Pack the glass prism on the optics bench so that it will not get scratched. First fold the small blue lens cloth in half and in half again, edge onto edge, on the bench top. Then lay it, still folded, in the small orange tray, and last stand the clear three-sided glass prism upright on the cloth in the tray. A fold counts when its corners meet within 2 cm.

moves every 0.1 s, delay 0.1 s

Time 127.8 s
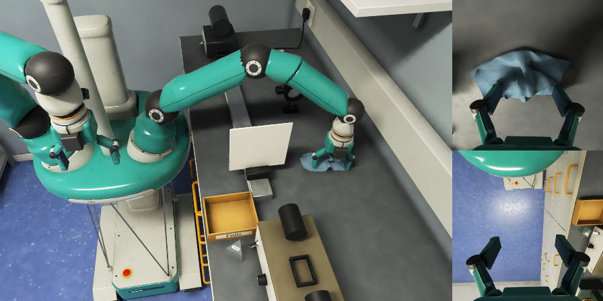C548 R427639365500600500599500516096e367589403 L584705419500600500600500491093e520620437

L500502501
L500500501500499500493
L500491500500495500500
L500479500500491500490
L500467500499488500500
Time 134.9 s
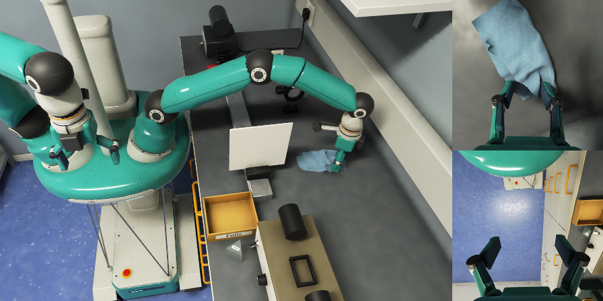C548 R427639365500600500599500516096e367589403 L591703423500600501542499591054e523625438

L502502504500500500508
L502502504
L501502504
L501502503
L501502503
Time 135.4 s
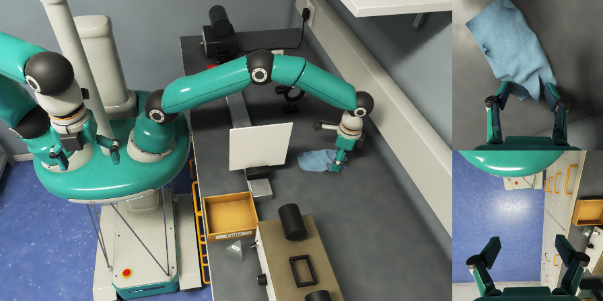C548 R427639365500600500599500516096e367589403 L592703424500600500542499591065e524626439

hold
hold
hold
L500495501500506500500
L500488501500512500500
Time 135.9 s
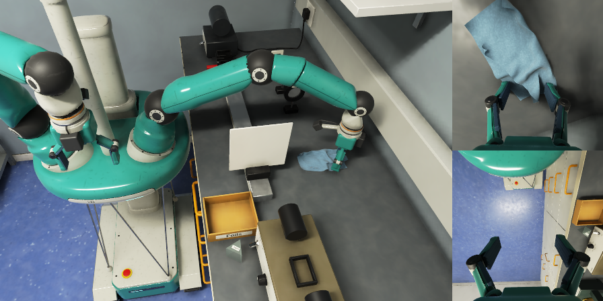C548 R427639365500600500599500516096e367589403 L592703425500600500543500590065e524626439

L499478500500517500500
L496472498500520500500
L491471494500523500500
L487475491500523500500
L487481491500519501500
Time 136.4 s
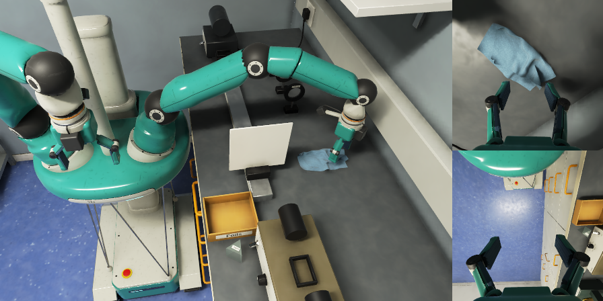C548 R427639365500600500599500516096e367589403 L589692423501600500572500570065e521621439

L490487493500513501500
L494493496500507500500
L498496498500503500500
hold
L500499500
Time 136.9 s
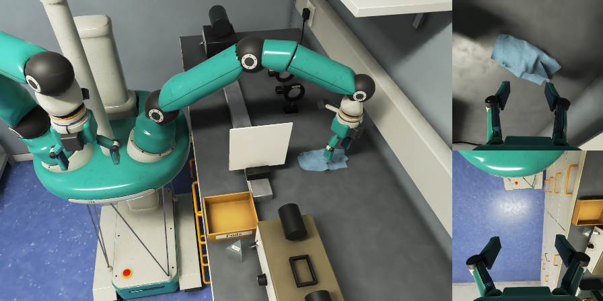C548 R427639365500600500599500516096e367589403 L586687420500600500583500556065e517616438

L500499501500500500500
hold
L500500502500500500487
L502507508500497500500
L504515515500494500477
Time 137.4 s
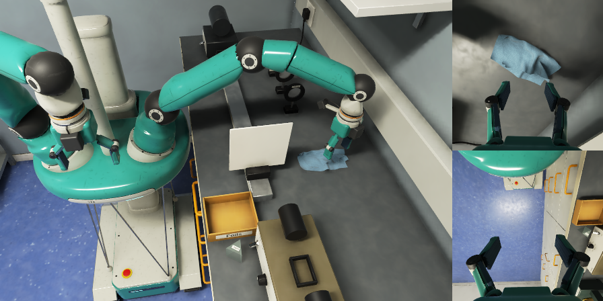C548 R427639365500600500599500516096e367589403 L586687421500600500583500557065e517616438

L506522519500492500500
L506525519500492500500
L504523512
L501518505
L499514501
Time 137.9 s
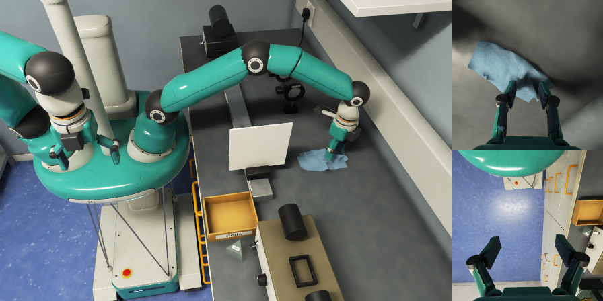C548 R427639365500600500599500516096e367589403 L588699429500600500576500565042e520620441

L499510500500500500507
L500505500
L499503499500500500513
L498503498
L497502497500500500509
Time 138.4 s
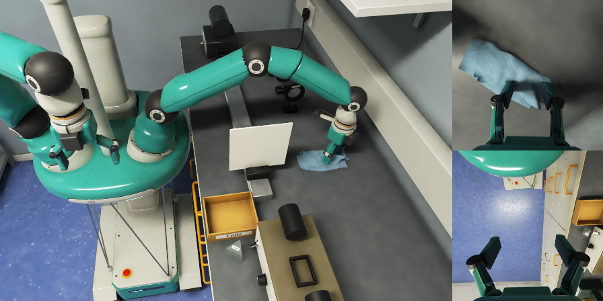C548 R427639365500600500599500516096e367589403 L588703429500600500576500565055e521621441

L496502497
L497502497500500500508
L496502497
L496502497500500501508
L496502497
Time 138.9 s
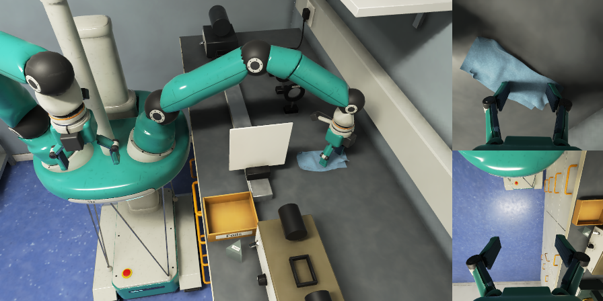C548 R427639365500600500599500516096e367589403 L586704427500600500576500565071e520620441

L497502497
L497502498
L498502498
L498502499
hold
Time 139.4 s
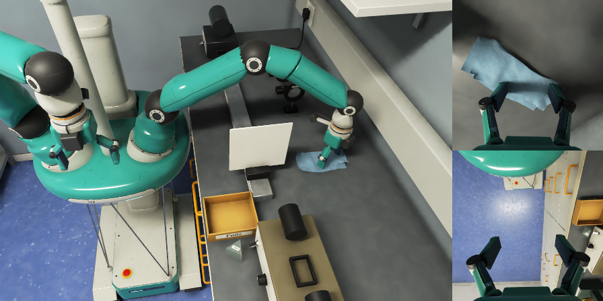C548 R427639365500600500599500516096e367589403 L585704426500600500575500566076e520619440

hold
L499495500500505500497
L499487500500511500506
L499478499500516500500
L498472497500519500500
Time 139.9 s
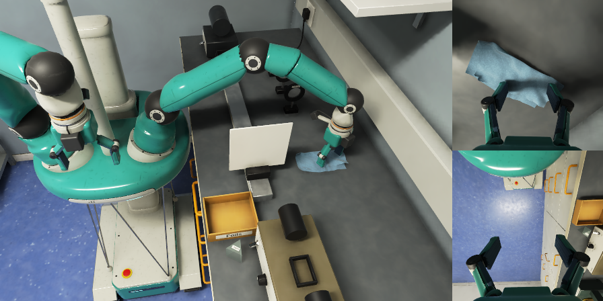C548 R427639365500600500599500516096e367589403 L585701426500600500582500557073e519618441

L494471491500522500500
L490474486500523501497
L489480487500519501500
L492486490500513500500
L496492495500507500500
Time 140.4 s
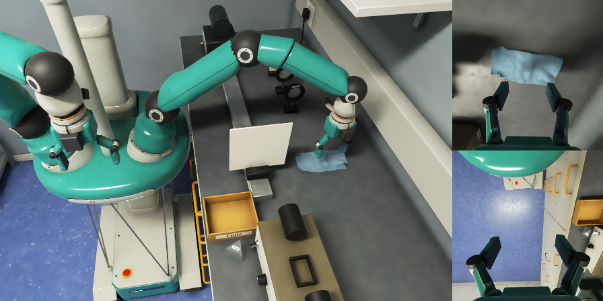C548 R427639365500600500599500516096e367589403 L581688421500600500597500524070e514612440

L498496498500503500500
L499498499
hold
hold
hold
L502501504500493500493
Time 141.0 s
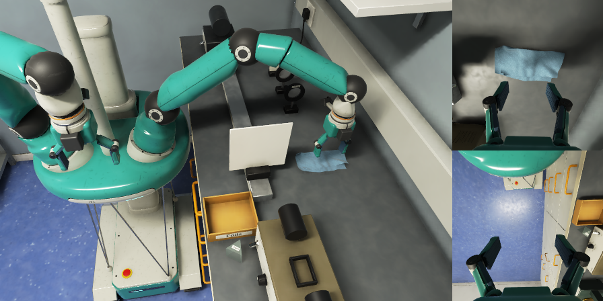C548 R427639365500600500599500516096e367589403 L580687419500600500598500519070e513611439

L504503508500485500486
L506505511500478500500
L507506513500473500482
L507506515500471500500
L507506515500471500492
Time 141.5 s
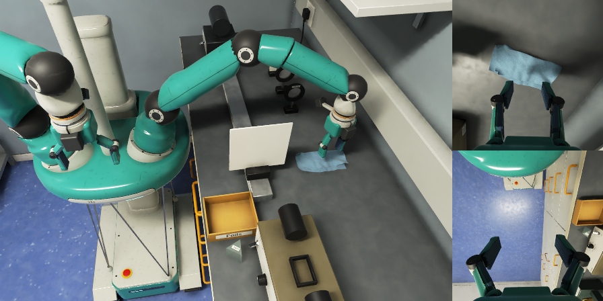C548 R427639365500600500599500516096e367589403 L582689423500600500588500548049e515613440

L508506515500471500500
L507507513500472500495
L505509510500479500500
L504511505500487499500
L502512500500493499500
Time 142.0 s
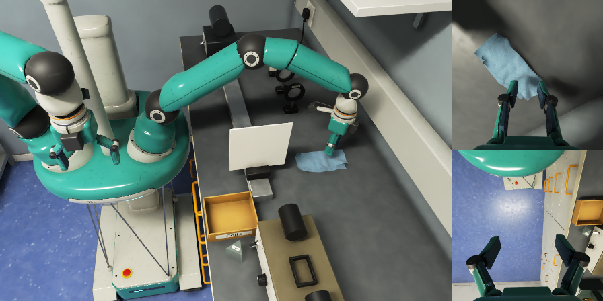C548 R427639365500600500599500516096e367589403 L586694431500600500553500585037e518617443

L501512497
L501509495
L501507494
L501505493
L500506494
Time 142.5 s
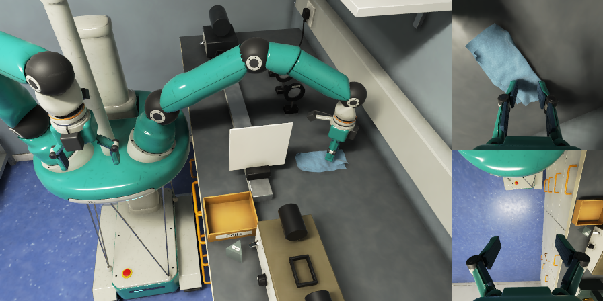C548 R427639365500600500599500516096e367589403 L587700429500600500549500587037e520619442

L500506496
L500506498500500500507
L500504499
L500503498500500500514
L499503497
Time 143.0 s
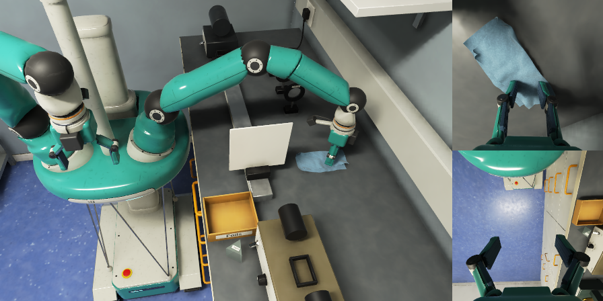C548 R427639365500600500599500516096e367589403 L587702427501600500549500587042e520620441

L498502497500500501508
L497502496
L498502497
L498502497
L498501497500502500500
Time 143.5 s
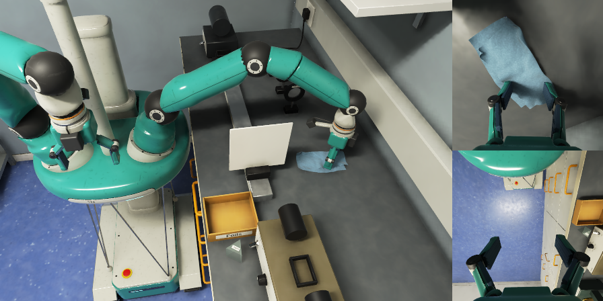C548 R427639365500600500599500516096e367589403 L586703425500600500549500587059e520620440

L498497498500507500500
L499491499499513500500
L500483500499521500503
L499477501500526500505
L496477498500528500500
